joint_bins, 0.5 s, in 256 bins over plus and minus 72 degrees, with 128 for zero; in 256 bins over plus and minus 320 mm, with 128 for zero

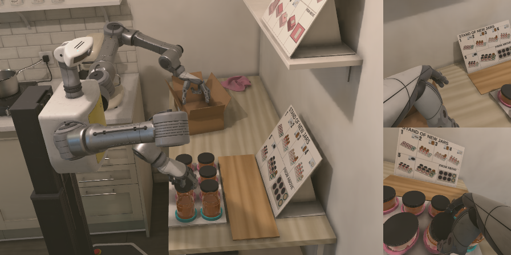R joints 102 46 -107 141 -136 80 -27, 441 -100 98, 9 26 -96, 94 -34 0, 66, tips 12 12 134, 26 94 135, 7 95 135, -11 47 60. L joints 98 110 -104 121 -89 36 -134, 500 362 227, 5 -34 -94, -99 -13 0, 93, tips 10 4 134, 26 -105 136, 7 -106 135, -11 -43 71. Torso joints 717. Base. Camera 539 -1391 1101, -3 86 -50, 100 1 -5

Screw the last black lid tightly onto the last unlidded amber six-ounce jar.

130 119 128 119 140 129 121 126 128 128 128 128 128 128 128 128 128 128 128 128 128 128 128 128 128 128 128 229 128 128 128 128 128 128 128 128 128 128 128 128 128 128 128 128
